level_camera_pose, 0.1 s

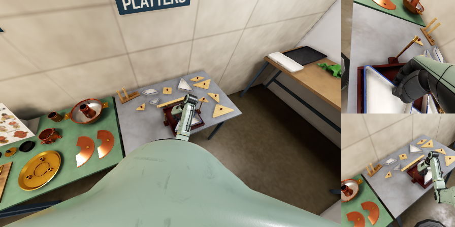R 72 821 464, 26 96 -9, -89 28 36, 0, tips 20 45 148, 30 63 149, 10 62 149, -13 52 68. Base. Camera 1716, 0 84 53, 100 0 0
R518705366526596491411528536000t500500500i500500500m500500500r500500500 B500500500

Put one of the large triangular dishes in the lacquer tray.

R518707366527596491410528535000t502532485i498491496m496482490
